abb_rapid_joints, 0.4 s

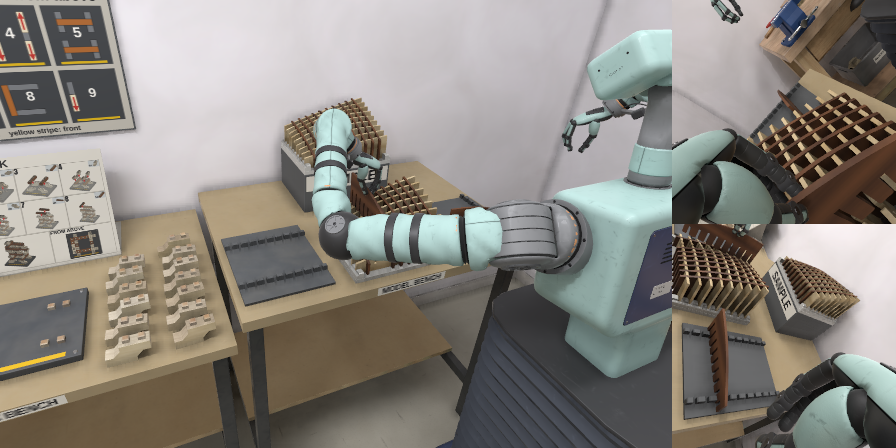R joints 27 97 10 124 134 -85 30, 393 -289 269, -1 0 -100, 77 64 0, 13, tips 13 26 105, 18 52 106, 3 52 106. L joints 56 58 -18 85 142 -117 -16, 516 266 172, 2 -5 -100, -3 100 -5, 2, tips 12 -32 104, 18 -46 105, 3 -47 105. Torso joints 229. Base. Camera -328 748 658, 77 -36 -52, -40 -92 4
T_ROB_R: MoveAbsJ [27.2,97.1,9.7,123.9,133.8,-84.6,29.7], vmax, fine, tool0;
T_ROB_R: g_MoveTo 13.0;
T_ROB_R: Set_thumb [12.8,26.5,104.7];
T_ROB_R: Set_index [17.7,52.2,105.9];
T_ROB_R: Set_middle [3.1,52.0,105.5];
T_ROB_L: MoveAbsJ [56.1,58.2,-17.7,85.4,142.1,-116.7,-15.8], vmax, fine, tool0;
T_ROB_L: g_MoveTo 1.5;
T_ROB_L: Set_thumb [12.4,-32.2,104.3];
T_ROB_L: Set_index [18.4,-45.8,105.2];
T_ROB_L: Set_middle [3.1,-46.9,105.1];
Set_torso [229.4];
Set_base [0.0,0.0,0.0];

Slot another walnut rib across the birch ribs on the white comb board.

T_ROB_R: g_MoveTo 13.4;
T_ROB_R: Set_thumb [12.8,26.6,104.7];
T_ROB_R: Set_middle [3.1,52.1,105.5];
T_ROB_L: MoveAbsJ [55.0,57.5,-17.5,85.6,140.8,-116.0,-16.8], vmax, fine, tool0;
T_ROB_L: g_MoveTo 0.0;
T_ROB_L: Set_thumb [12.9,-43.2,100.4];
T_ROB_L: Set_index [17.6,-38.9,102.5];
T_ROB_L: Set_middle [3.4,-43.1,103.4];
